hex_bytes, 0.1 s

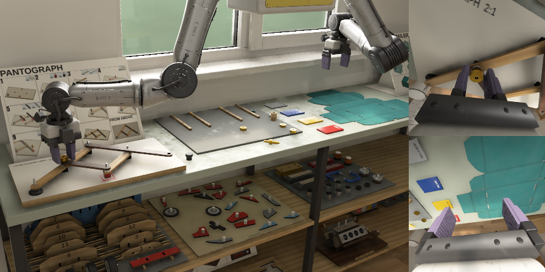R 549 410 1808, 0 100 0, 87 0 50, 94. L -384 533 1132, 0 100 -1, 76 0 65, 32. Base. Camera 600, 1 38 93, 100 -2 0

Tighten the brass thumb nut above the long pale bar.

800800800800800800000800800800800800800FFF800800800
